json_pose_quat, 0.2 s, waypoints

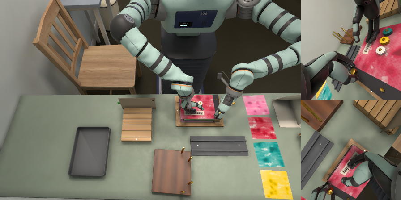R 548 1 92, 17 80 -57, -12 -56 -82, 35, tips 12 15 104, 20 63 105, 5 63 106. L 551 99 75, -1 1 -100, -90 44 1, 22, tips 12 -23 105, 21 -58 106, 5 -56 105. Base. Camera 892 -163 883, -45 -6 -89, -2 100 -5
{"right": {"position": [0.548, 0.001, 0.092], "rotation": [0.461, -0.881, 0.093, -0.051], "gripper": 0.035, "thumb": [0.012, 0.015, 0.104], "index": [0.020, 0.063, 0.105], "middle": [0.005, 0.063, 0.106]}, "left": {"position": [0.551, 0.099, 0.075], "rotation": [0.002, 0.529, -0.848, -0.006], "gripper": 0.022, "thumb": [0.012, -0.023, 0.105], "index": [0.021, -0.058, 0.106], "middle": [0.005, -0.056, 0.105]}, "base": [0.000, 0.000, 0.000]}

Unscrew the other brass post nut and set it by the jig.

{"right": {"position": [0.549, 0.001, 0.088], "rotation": [0.464, -0.879, 0.093, -0.050], "gripper": 0.041, "middle": [0.006, 0.075, 0.107]}, "left": {"position": [0.552, 0.101, 0.074], "rotation": [0.006, 0.321, -0.947, -0.002], "gripper": 0.026, "thumb": [0.012, -0.020, 0.105], "index": [0.020, -0.059, 0.106], "middle": [0.006, -0.058, 0.105]}}
